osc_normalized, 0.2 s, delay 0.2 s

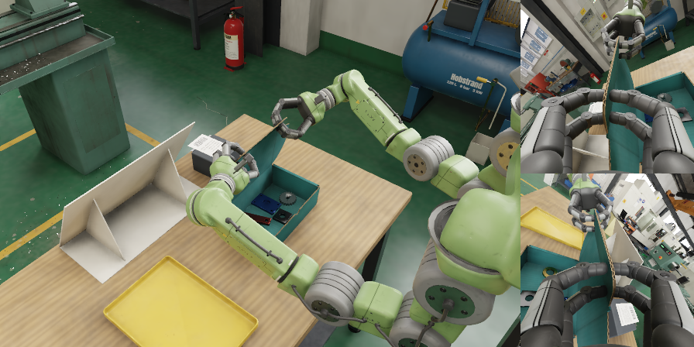R 662 -112 266, 37 90 -23, 76 -15 63, 0, tips 19 -6 129, 18 9 129, -18 9 131, -18 -7 130. L 657 45 267, 41 -88 -24, -76 -18 -63, 0, tips 18 9 128, 18 -6 128, -18 -6 130, -18 10 131. Base. Camera 67 713 1018, 46 -58 -67, -78 -62 0

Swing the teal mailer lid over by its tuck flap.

[-0.032, 0.000, -0.054, -0.141, -0.326, 0.088, 1.00, 0.000, 0.000, 0.000, 0.000, 0.008, 0.009, 0.000, 0.000, 0.000, 0.000, 0.000, 0.000, -0.033, -0.002, -0.052, 0.156, -0.327, -0.087, 1.00, 0.000, 0.000, 0.000, 0.000, 0.000, 0.000, 0.000, 0.000, 0.000, 0.000, 0.000, 0.000, 0.000, 0.000, 0.000]
